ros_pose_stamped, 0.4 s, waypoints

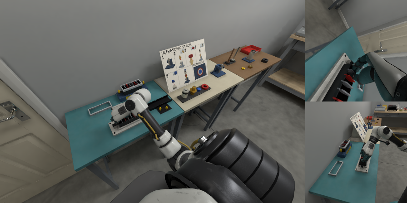R 478 -189 73, 47 -6 -88, 14 99 1, 8, tips 14 35 124, 23 58 125, 7 59 125, -10 43 57, -22 42 52. Base. Head -41 47. Camera 52 -57 653, 51 -45 -73, -66 -75 0
pose: {position: {x: 0.4778, y: -0.1894, z: 0.0725}, orientation: {x: 0.071, y: 0.967, z: -0.014, w: 0.246}}
gripper: {position: 0.0079}
thumb: {thumb_x: 0.0145, thumb_y: 0.0353, thumb_z: 0.1245}
index: {index_x: 0.0230, index_y: 0.0576, index_z: 0.1248}
middle: {middle_x: 0.0066, middle_y: 0.0589, middle_z: 0.1254}
ring: {ring_x: -0.0104, ring_y: 0.0427, ring_z: 0.0569}
little: {little_x: -0.0224, little_y: 0.0420, little_z: 0.0516}
base: {forward: 0.0000, left: 0.0000, turn_left: 0.000}
head: {pan: -0.721, tilt: 0.818}

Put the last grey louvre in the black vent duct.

pose: {position: {x: 0.4737, y: -0.1882, z: 0.0904}, orientation: {x: 0.081, y: 0.968, z: -0.010, w: 0.239}}
gripper: {position: 0.0089}
thumb: {thumb_x: 0.0145, thumb_y: 0.0356, thumb_z: 0.1244}
index: {index_x: 0.0232, index_y: 0.0605, index_z: 0.1259}
middle: {middle_x: 0.0068, middle_y: 0.0593, middle_z: 0.1258}
ring: {ring_x: -0.0105, ring_y: 0.0421, ring_z: 0.0568}
little: {little_x: -0.0221, little_y: 0.0420, little_z: 0.0516}
base: {forward: -0.0001, left: 0.0001, turn_left: 0.000}
